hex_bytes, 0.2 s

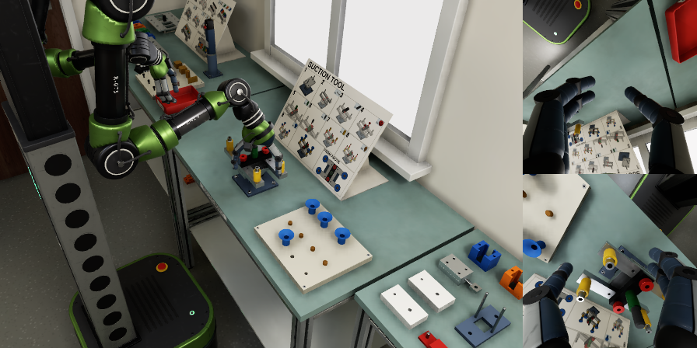R -16 832 1055, -4 100 -2, -96 -3 29, 109, tips 0 -63 146, 12 62 147, -12 63 147. L -301 782 1388, 24 96 10, 16 -14 98, 42, tips 0 30 145, 12 -29 146, -12 -29 146. Base. Camera 970, 0 63 78, 100 1 0

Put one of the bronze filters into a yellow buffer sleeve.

8CE6B76F582380692C4A180087F802800781803800793801800800800800800800AAA800800800800800800800800800800800800
